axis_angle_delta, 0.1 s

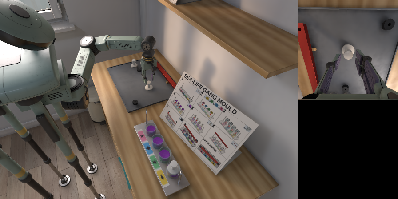R 671 99 88, 0 0 -100, -100 -1 0, 42. Base. Camera 308 -754 853, 27 64 -72, 92 -40 -1

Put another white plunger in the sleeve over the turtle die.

position: 0.0 0.0 -0.6; rotation: -0.94 -0.34 0.10 0.1
base: 0.0 0.0 0.0
